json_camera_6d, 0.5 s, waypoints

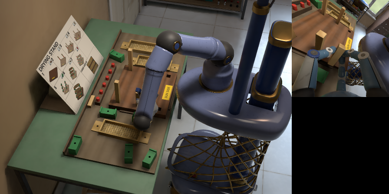R 23 10 1752, 15 -35 93, 98 14 -11, 13, tips 0 -21 146, 6 10 142, -7 10 142. Base. Camera 1420, 0 -68 -74
{"arm": {"position": [0.023, 0.010, 1.752], "rotation": [0.095, -0.927, -0.362, 0.984, 0.142, -0.105], "gripper": 0.013, "thumb": [0.000, -0.021, 0.146], "index": [0.006, 0.010, 0.142], "middle": [-0.007, 0.010, 0.142]}, "base": [0.000, 0.000, 0.000]}

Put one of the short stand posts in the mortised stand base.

{"arm": {"position": [0.068, 0.016, 1.778], "rotation": [0.058, -0.841, -0.538, 0.984, 0.138, -0.110], "gripper": 0.000, "thumb": [0.000, -0.005, 0.139], "index": [0.000, 0.000, 0.137], "middle": [0.000, 0.000, 0.136]}, "base": [0.000, 0.000, 0.000]}
